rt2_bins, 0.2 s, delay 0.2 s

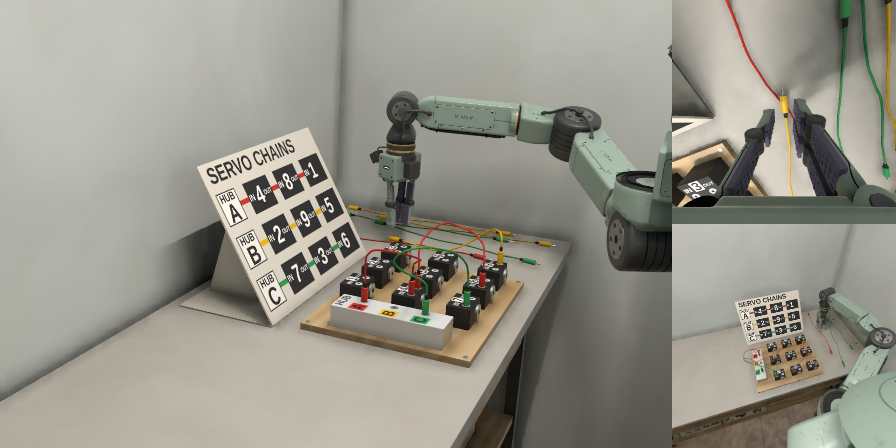R 763 -229 62, 0 0 -100, -40 -91 0, 22. Base. Camera 175 1448 604, 38 -87 -30, -91 -41 3

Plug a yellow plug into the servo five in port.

0 129 127 120 135 143 141 207 128 128 128
